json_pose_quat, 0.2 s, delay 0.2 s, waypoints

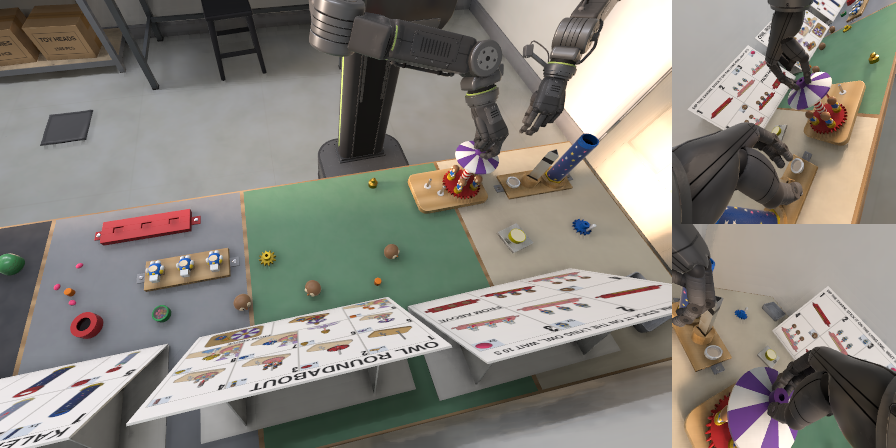R 545 54 159, 2 2 -100, 95 30 3, 13, tips 13 24 104, 20 49 106, 4 51 105, -8 36 47, -18 35 43. L 486 209 150, 0 0 -100, -86 51 -1, 26, tips 13 -20 105, 20 -58 105, 5 -59 105, -9 -34 55, -18 -34 49. Base. Camera 977 -424 726, -48 14 -87, 24 97 3
{"right": {"position": [0.545, 0.054, 0.159], "rotation": [0.002, 0.591, 0.807, 0.015], "gripper": 0.013, "thumb": [0.013, 0.024, 0.104], "index": [0.020, 0.049, 0.106], "middle": [0.004, 0.051, 0.105], "ring": [-0.008, 0.036, 0.047], "little": [-0.018, 0.035, 0.043]}, "left": {"position": [0.486, 0.209, 0.150], "rotation": [0.001, -0.497, 0.868, -0.002], "gripper": 0.026, "thumb": [0.013, -0.020, 0.105], "index": [0.020, -0.058, 0.105], "middle": [0.005, -0.059, 0.105], "ring": [-0.009, -0.034, 0.055], "little": [-0.018, -0.034, 0.049]}, "base": [0.000, 0.000, 0.000]}

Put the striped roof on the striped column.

{"right": {"position": [0.546, 0.054, 0.148], "gripper": 0.000, "thumb": [0.014, 0.043, 0.098], "index": [0.018, 0.038, 0.102], "middle": [0.004, 0.044, 0.102], "ring": [-0.008, 0.035, 0.047]}, "left": {"position": [0.486, 0.210, 0.149], "rotation": [0.001, -0.497, 0.868, 0.000], "thumb": [0.012, -0.019, 0.105], "little": [-0.018, -0.034, 0.048]}, "base": [0.000, 0.001, 0.001]}
